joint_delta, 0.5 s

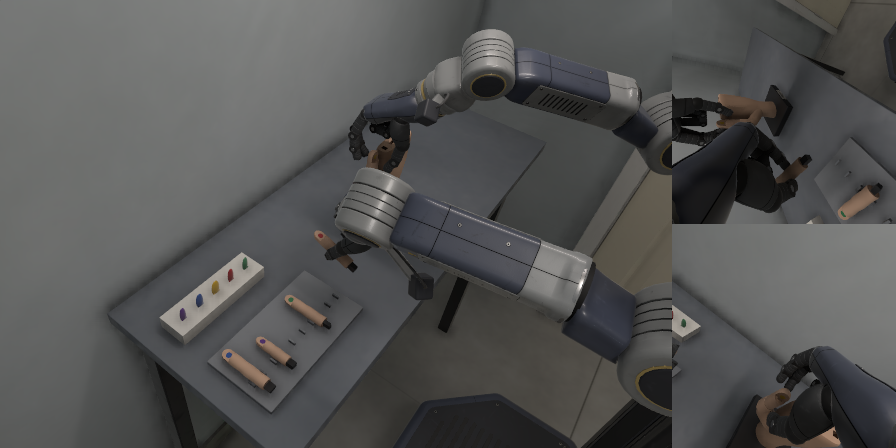R joints -13 6 -22 95 -20 -66 35, 459 -20 164, 6 2 -100, 100 5 7, 36, tips 15 21 124, 24 75 125, 6 70 125, -10 40 66, -21 39 59. L joints 30 -8 -22 97 34 -70 -119, 412 138 107, 52 10 -85, 2 99 13, 4, tips 15 -33 124, 15 -61 126, 7 -44 68, -10 -41 61, -22 -40 54. Torso joints 745. Base. Camera 153 576 650, 38 -61 -69, -80 -59 9

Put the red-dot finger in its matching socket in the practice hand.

R519578529544638362425487t500503499i500494500m500499499r500500500l500500500 L483386415609383671445496t500495499i501505498m500500500r500500500l500500500 B500500500
